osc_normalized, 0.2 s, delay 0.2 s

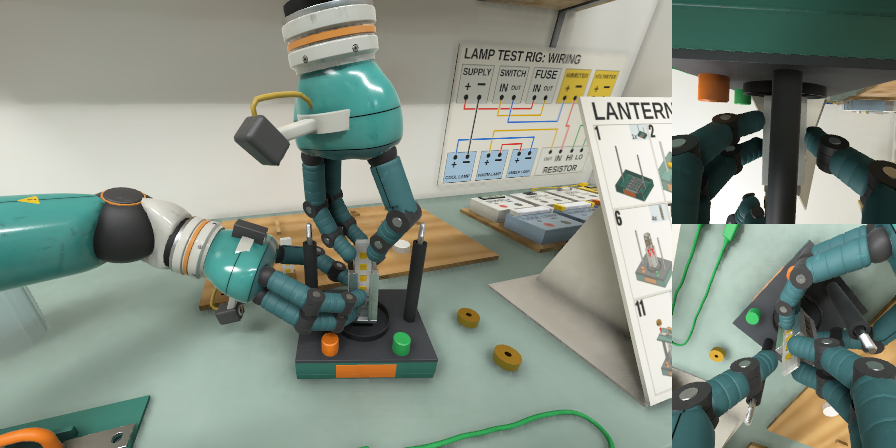R 404 -112 958, 3 -20 -98, 84 53 -8, 8, tips 0 -13 145, 12 11 146, -12 13 146. L 424 -104 890, -25 -91 -34, 96 -27 0, 26, tips 0 22 145, 12 -21 146, -12 -20 147. Base. Head -16 24. Camera 197 -25 1078, 88 -25 -41, -27 -96 0

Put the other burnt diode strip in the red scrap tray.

[0.001, 0.003, 0.044, 0.000, 0.000, 0.000, 0.69, 0.000, -0.034, -0.001, 0.000, 0.028, -0.001, 0.000, 0.027, 0.000, 0.000, 0.000, 0.000, 0.000, 0.000, 0.000, 0.82, 0.000, 0.000, 0.000, 0.000, 0.000, 0.000, 0.000, 0.000, 0.000, 0.000, 0.000, 0.000, 0.000, 0.000]
